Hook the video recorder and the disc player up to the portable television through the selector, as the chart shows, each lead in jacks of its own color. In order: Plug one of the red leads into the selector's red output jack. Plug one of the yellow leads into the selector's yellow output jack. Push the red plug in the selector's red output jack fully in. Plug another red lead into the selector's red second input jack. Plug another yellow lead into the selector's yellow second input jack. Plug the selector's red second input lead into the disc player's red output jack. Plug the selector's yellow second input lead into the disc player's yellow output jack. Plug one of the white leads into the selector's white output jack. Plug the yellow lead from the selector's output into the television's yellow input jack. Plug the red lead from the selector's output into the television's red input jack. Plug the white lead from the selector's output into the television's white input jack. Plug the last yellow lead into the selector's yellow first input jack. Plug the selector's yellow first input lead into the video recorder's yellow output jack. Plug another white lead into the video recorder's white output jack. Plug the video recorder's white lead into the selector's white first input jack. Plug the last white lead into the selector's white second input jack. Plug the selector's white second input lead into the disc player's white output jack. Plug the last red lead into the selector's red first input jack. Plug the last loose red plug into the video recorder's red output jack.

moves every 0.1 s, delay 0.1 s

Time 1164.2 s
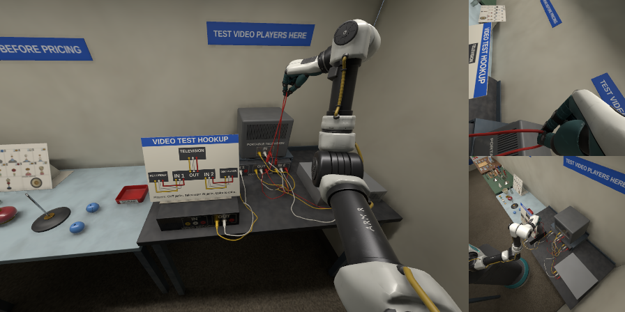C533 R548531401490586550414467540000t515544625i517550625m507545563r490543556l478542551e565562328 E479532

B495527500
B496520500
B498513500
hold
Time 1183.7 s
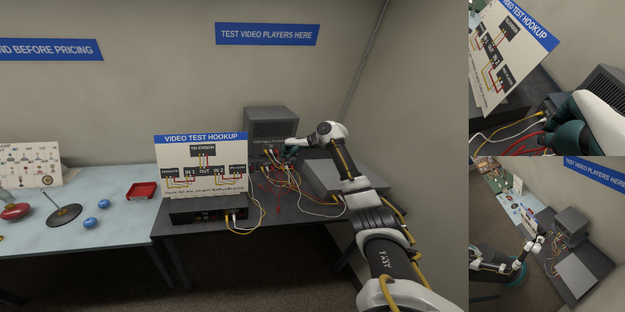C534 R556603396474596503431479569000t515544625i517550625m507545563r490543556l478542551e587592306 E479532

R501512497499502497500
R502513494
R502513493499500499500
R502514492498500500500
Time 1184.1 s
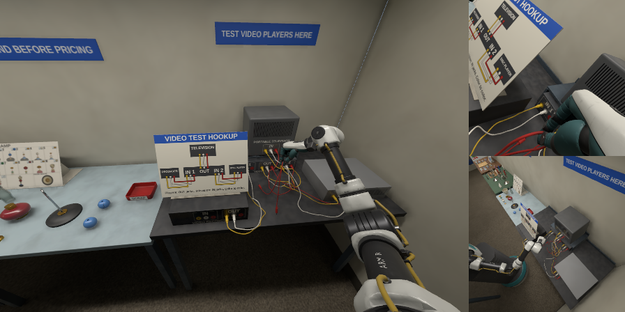C534 R557608397477597502432483572000t515544625i517550625m507545563r490543556l478542551e586595305 E479532

R502513490
R503512489498499501500
R504510488498499502500
R505510488498499503500
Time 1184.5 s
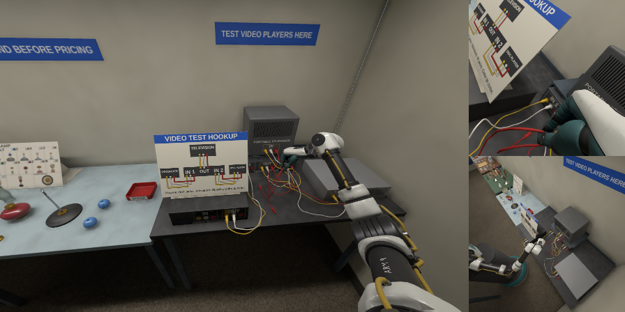C534 R558614394477597500432484572000t515544625i517550625m507545563r490543556l478542551e589596301 E479532

R504510488498500503500
R504509489498500502500
R503507490498500502500
R502505492
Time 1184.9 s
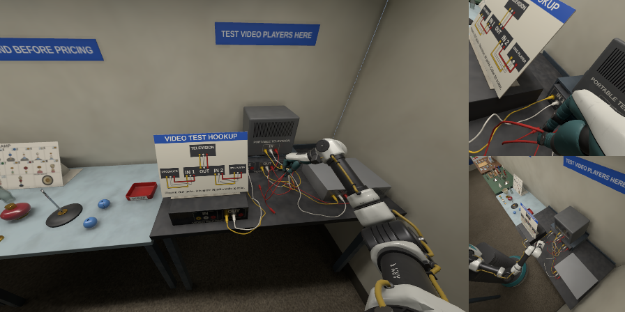C534 R559619389474596497432484572000t515544625i517550625m507545563r490543556l478542551e594595297 E479532

R501503494499499501500
hold
hold
hold
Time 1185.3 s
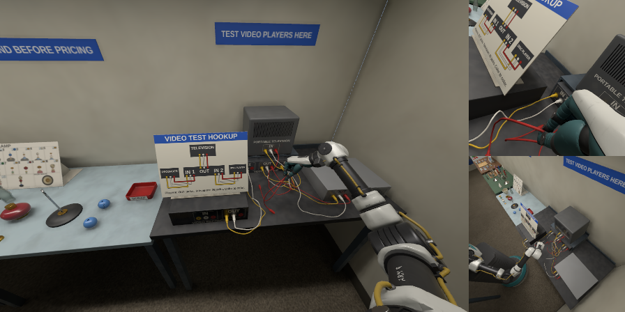C534 R560621387472596495432484572000t515544625i517550625m507545563r490543556l478542551e596594295 E479532

hold
hold
R498496499501500499500
R497492501502501499500
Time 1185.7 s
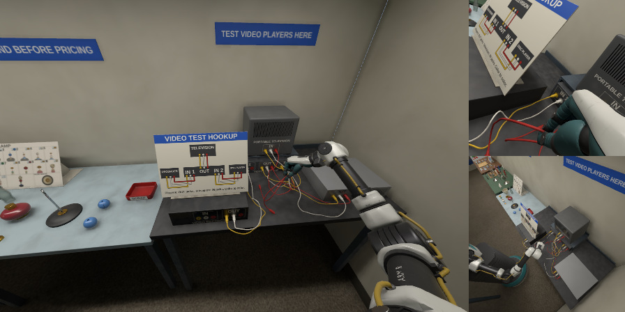C534 R560621387472596495432484572000t515544625i517550625m507545563r490543556l478542551e596594295 E479532

R496488502502501499500
R496485504503501499500
R494483504503500498500
R493482505503501498500
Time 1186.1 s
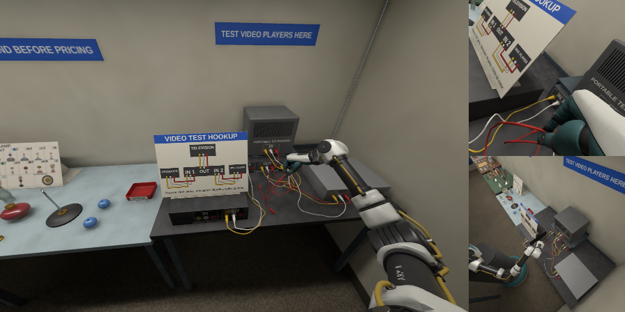C534 R559618389473596498433483572000t515544625i517550625m507545563r490543556l478542551e596594296 E479532

R493481505503501498500
R494482505504501498500
R494482506504500498500
R495482506503501498500
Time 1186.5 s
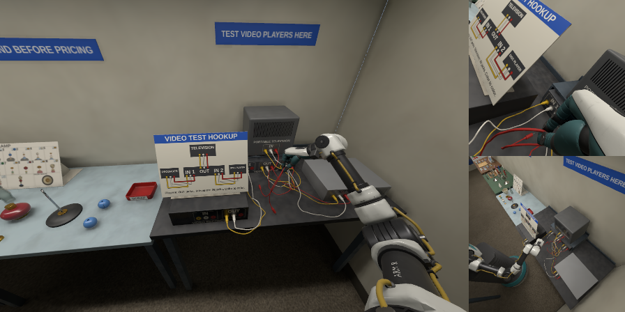C534 R557611391476597503433482572000t515544625i517550625m507545563r490543556l478542551e594594298 E479532

R495482506503501498500
R494482506503501498500
R494483506503500498500
R494483507503501497500
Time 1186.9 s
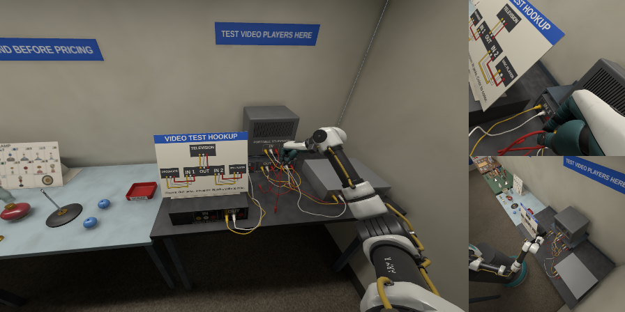C534 R555605395479597507433480572000t515544625i517550625m507545563r490543556l478542551e590594302 E479532

R494483507
R494483507502501498500
R494483507502500497500
R495483507503500497500
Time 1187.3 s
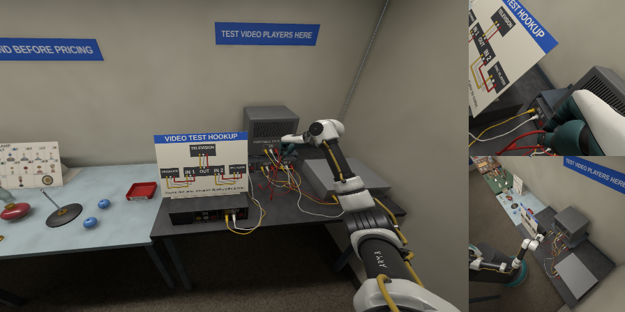C534 R554599398482598510433480572000t515544625i517550625m507545563r490543556l478542551e585594306 E479532

R494484506
R495486505502501498500
R496489503
R497491502
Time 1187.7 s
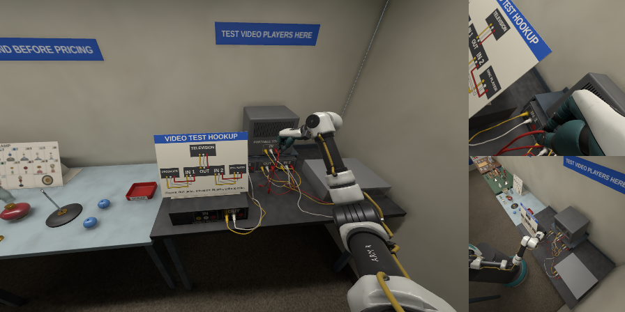C534 R552593401485598513433480571000t515544625i517550625m507545563r490543556l478542551e579593311 E479532

hold
hold
hold
hold
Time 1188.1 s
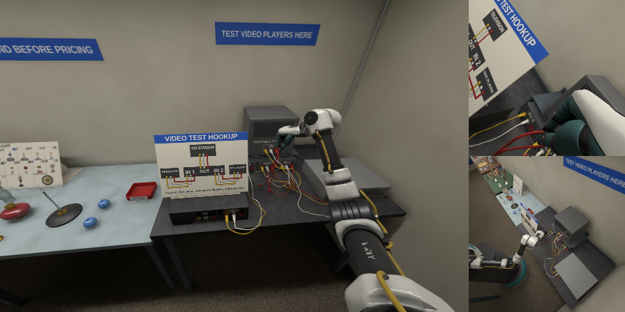C534 R551592402486598513433480571000t515544625i517550625m507545563r490543556l478542551e577592312 E479532

hold
hold
hold
hold
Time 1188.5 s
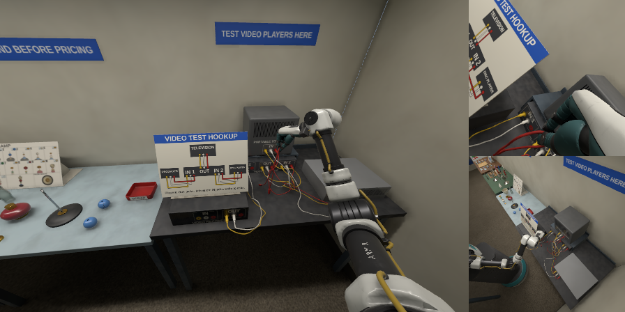C534 R551592402486598513433480571000t515544625i517550625m507545563r490543556l478542551e577592312 E479532

hold
hold
hold
hold
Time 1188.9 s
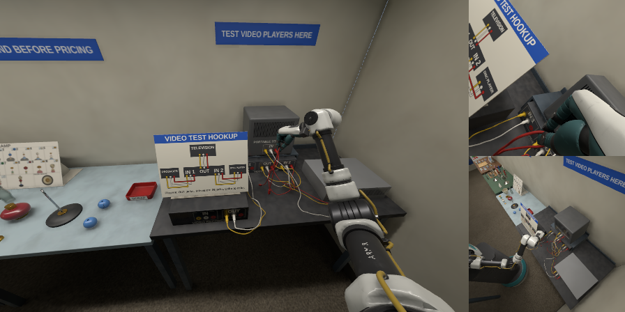C534 R551592402486598513433480571000t515544625i517550625m507545563r490543556l478542551e577592312 E479532

hold
R499500500
R499503501
R498506503
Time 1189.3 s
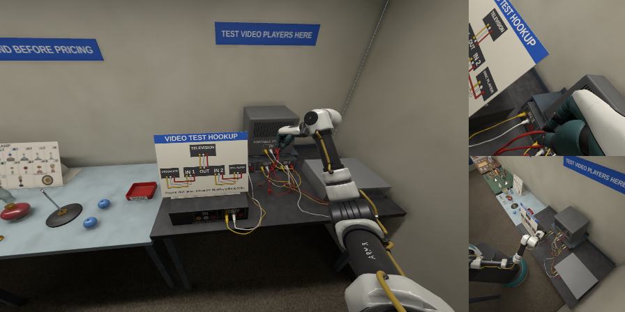C534 R551592402486598513433480572000t515544625i517550625m507545563r490543556l478542551e577592312 E479532

R498508503
R498510503501500500500
R500511502
R501511499
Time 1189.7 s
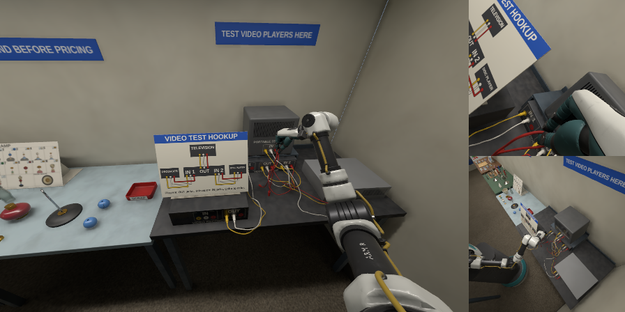C534 R551596404486598514433480571000t515544625i517550625m507545563r490543556l478542551e576593312 E479532

R502511496
R502510493
R502510491499500501500
R502509490
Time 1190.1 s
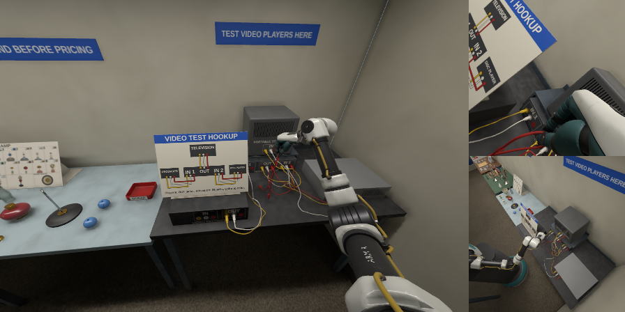C534 R552601403486598514433480571000t515544625i517550625m507545563r490543556l478542551e578596310 E479532

R503508489
R503508488499500501500
R504507488
R503507489499499501500
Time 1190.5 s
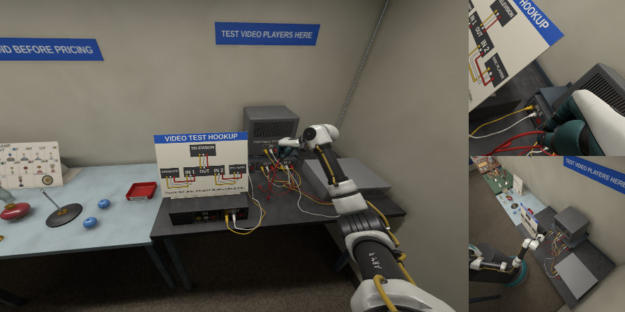C534 R553605400485598513433480572000t515544625i517550625m507545563r490543556l478542551e583597305 E479532

R503506489499499501500
R503506488499499502500
R504506487498500502500
R504507487
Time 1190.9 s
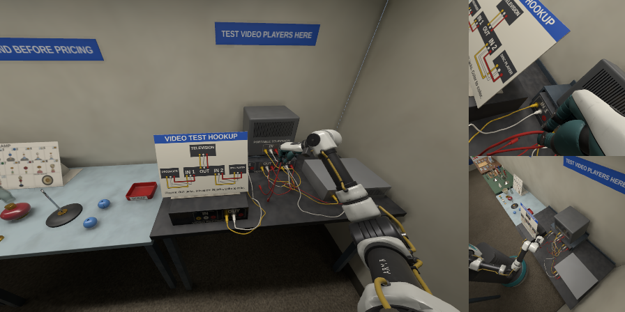C534 R555608396483598511433480571000t515544625i517550625m507545563r490543556l478542551e589596301 E479532

R504507488498499502500
R504507489
R504507489498499502500
R503508489498500502500
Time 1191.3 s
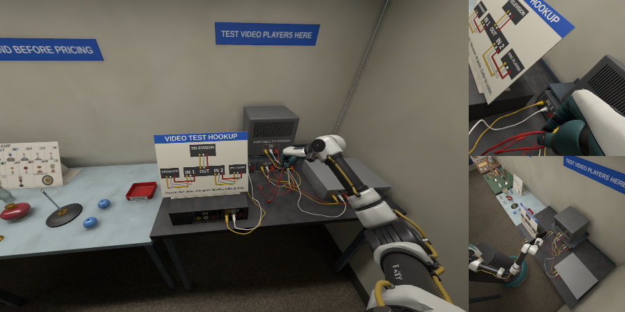C534 R556612391480598509433480571000t515544625i517550625m507545563r490543556l478542551e596594296 E479532

R504508489497500502500
R504508490
R504507490498499502500
R504508490498499502500
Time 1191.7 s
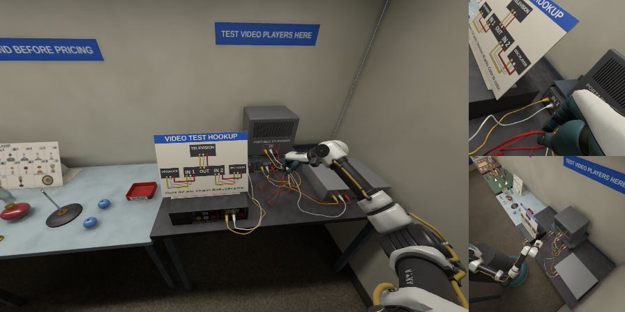C534 R558616388478597506433481572000t515544625i517550625m507545563r490543556l478542551e601591292 E479532

R504508490497499502500
R503507491
R503505492498500501500
R502504494
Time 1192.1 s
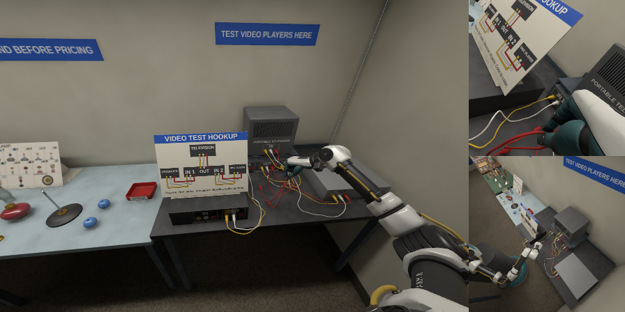C534 R560620384476597502433481572000t515544625i517550625m507545563r490543556l478542551e604588288 E479532

R501502496499499501500
R500501497
hold
hold
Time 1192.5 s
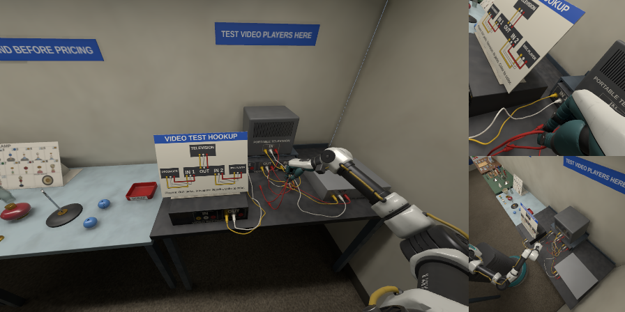C533 R560621382474597501432482571000t515544625i517550625m507545563r490543556l478542551e606586287 E479532

hold
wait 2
R499498500
hold
hold
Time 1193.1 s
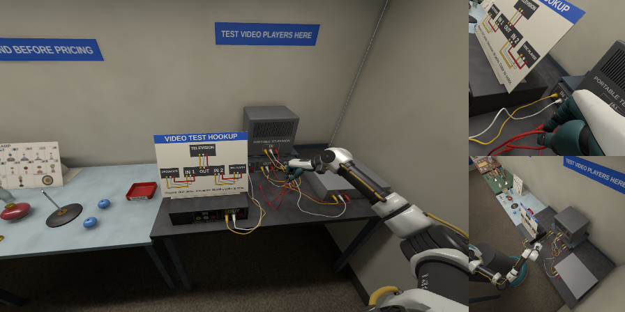C533 R560621382475597501432482571000t515544625i517550625m507545563r490543556l478542551e606586287 E479532

R499499499
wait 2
R501499497499500499500
R503501494497500498500
R506502490495499497500
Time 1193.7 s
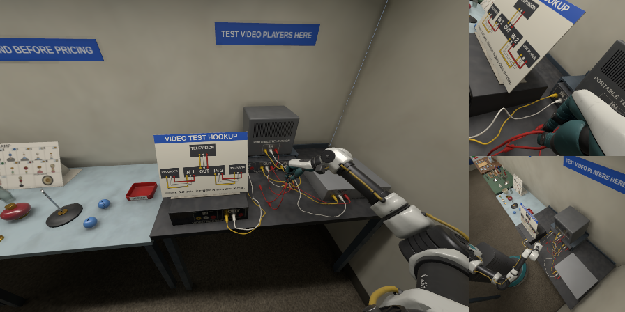C534 R561622382475597500432482571000t515544625i517550625m507545563r490543556l478542551e606586287 E479532

R508502488494499496500
R509502488494499496500
R509503487493499496500
R508505486493498496500
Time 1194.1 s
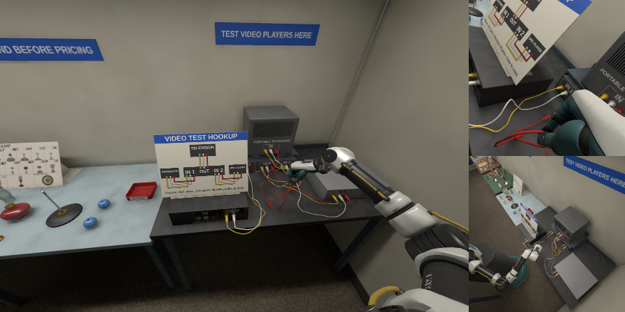C534 R564623378479598493431491572000t515544625i517550625m507545563r490543556l478542551e607584287 E479532

R507506486493498496500
R507506485493498496500
R507506485493499497500
R507507485493499497500
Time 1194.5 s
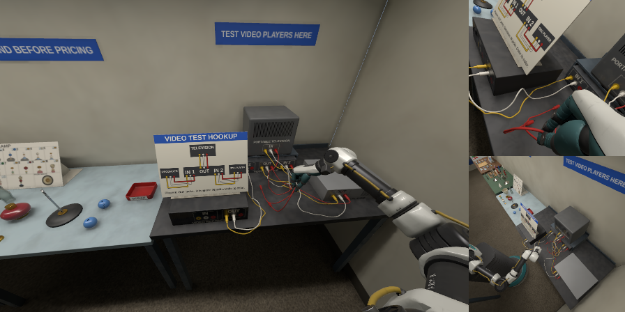C534 R567626373485597483429501570000t515544625i517550625m507545563r490543556l478542551e608582286 E479532

R507508486493499497500
R507508486493499497500
R507508486493499498500
R507508487494499498500
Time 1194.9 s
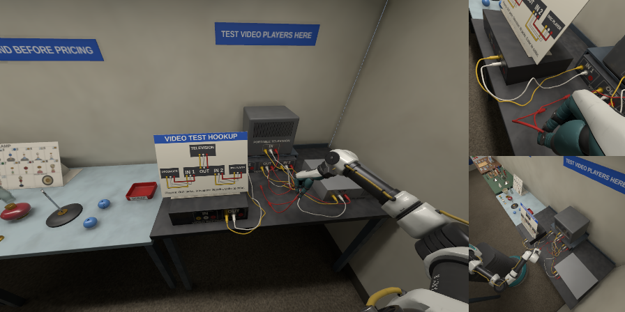C533 R571630367489596473428511569000t515544625i517550625m507545563r490543556l478542551e609581285 E479532

R507508488494499498500
R506507488494499498500
R505505489495500498500
R503503491496500498500
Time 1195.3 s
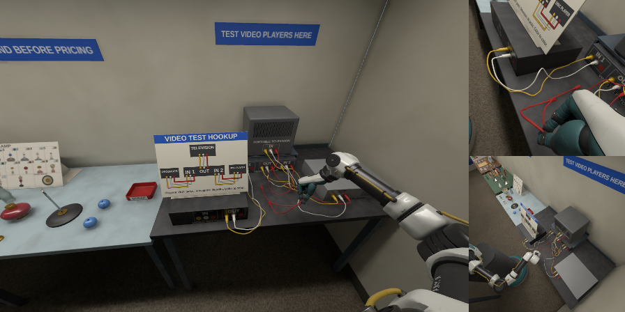C533 R574633362491593465428518567000t515544625i517550625m507545563r490543556l478542551e609581285 E479532

R502501494
hold
R500499498
hold
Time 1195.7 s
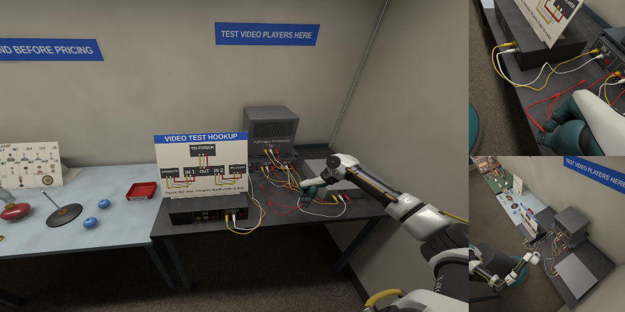C533 R575635360493592462428522566000t515544625i517550625m507545563r490543556l478542551e610580284 E479532

hold
hold
R502500498499500499500
R506503498498501499500
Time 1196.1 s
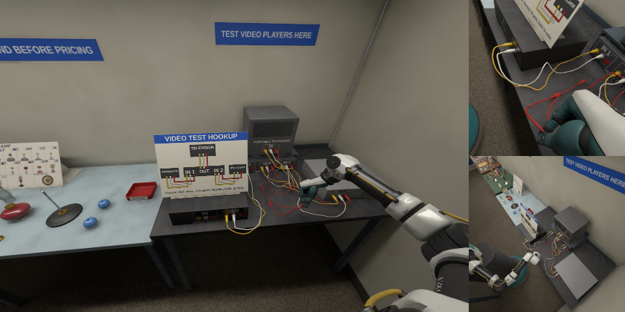C533 R575635360493592462428522566000t515544625i517550625m507545563r490543556l478542551e610580284 E479532

R509506497498503499500
R511507496498504498500
R513509495498504498500
R513510495498504498500
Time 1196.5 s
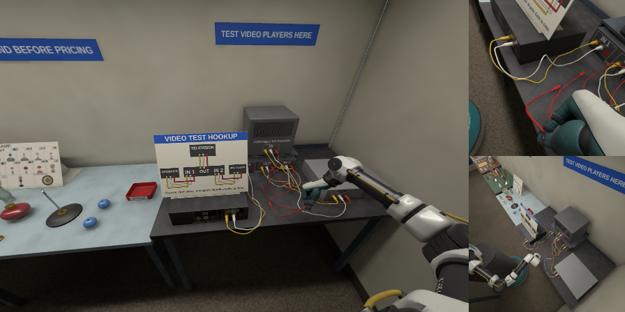C534 R579638359493591459431525568000t515544625i517550625m507545563r490543556l478542551e610580283 E479532

R512512495498504499500
R510513496498504499500
R508515497498504500500
R507516497498504500500
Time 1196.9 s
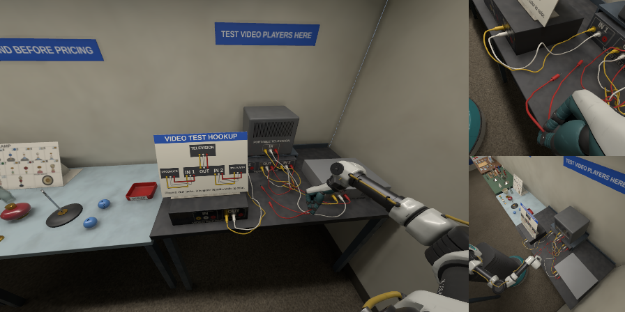C533 R584644357492590457435528571000t515544625i517550625m507545563r490543556l478542551e611580283 E479532

R505517497499504500500
R504517497499504501500
R502517498500505501500
R502517500501505501500
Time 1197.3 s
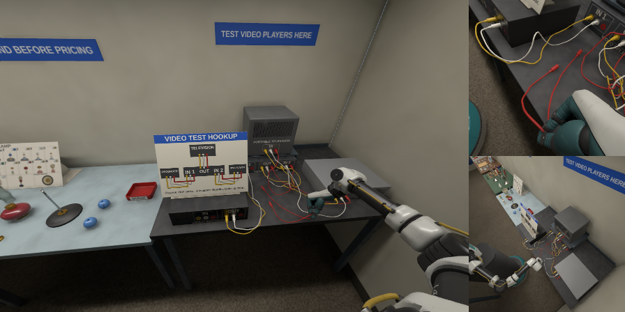C533 R586651356488589456439529574000t515544625i517550625m507545563r490543556l478542551e609585282 E479532

R502518499501505501500
R501517499501504502500
R500515498500504501500
R500513499500503501500
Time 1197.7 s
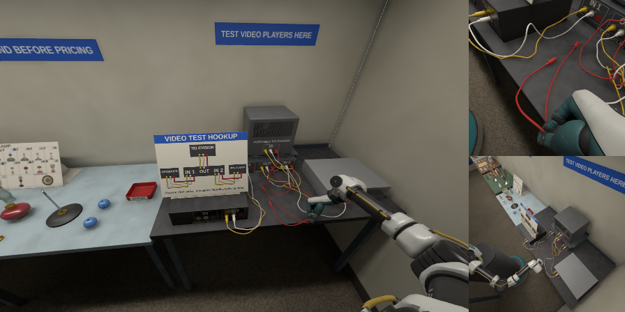C533 R587659357483589457443527578000t515544625i517550625m507545563r490543556l478542551e608590281 E479532

R499509499
R499506499501502500500
hold
R500500498500501500500
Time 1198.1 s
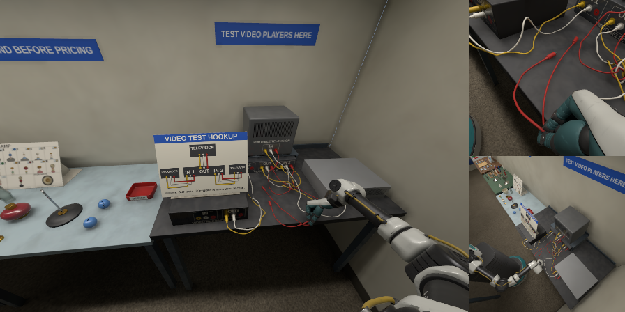C534 R587663357482589458446526580000t515544625i517550625m507545563r490543556l478542551e606593280 E479532

hold
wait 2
Rt502516494i503484493m500500501l500500501
Rt501503498i501497498m500499505r500500503
Rt501487499i499513500m500499509r501496506l501499504
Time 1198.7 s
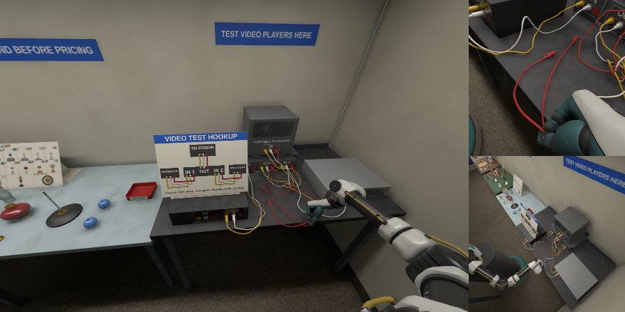C533 R587663356481589458446526580000t515544625i517550625m507545563r490543556l478542551e606593280 E479532

Rt501484499i498518500m500501507r500497508l501498505
Rt500482500i498518501m500500503
Rt499490500i499509500m500500502r500501503
Rr500500502l500500502
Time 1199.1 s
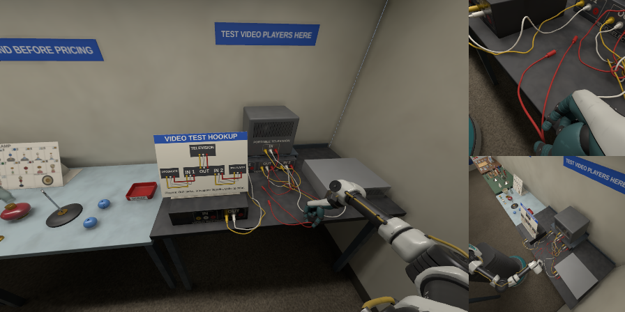C533 R587663356481589458446526580012t515529624i515567625m507545571r490540564l479540556e606593280 E479532

Rm500500502
Rl500500502
Rm500500501
Ri500499500
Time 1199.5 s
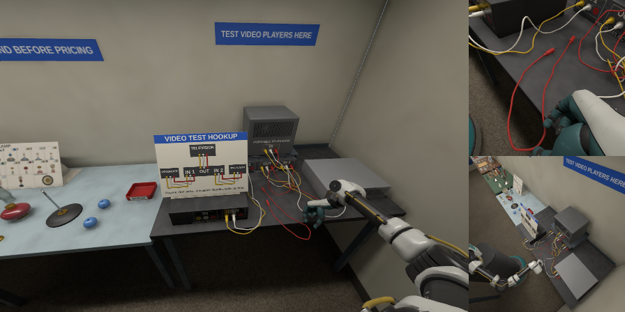C533 R587663356481589458446526580018t515524624i515569625m507544573r490540566l478540558e606593280 E479532

Rl500499501
hold
hold
R500493501
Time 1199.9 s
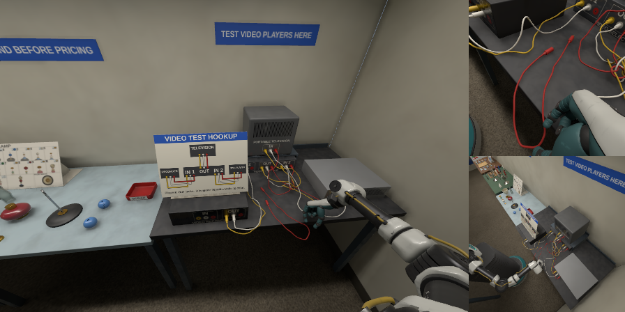C533 R587663356481589458446526580018t515524624i515569625m507544574r490540566l478539560e606593280 E479532

R501488503
R502483506
R503481507
R503479507
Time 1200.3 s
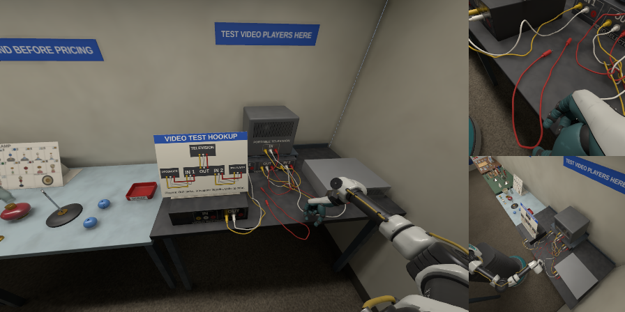C533 R588660358481589458446526580018t515524624i515569625m507544574r490540566l478539560e607592281 E479532

R503480506
R501487503
R500494501
hold
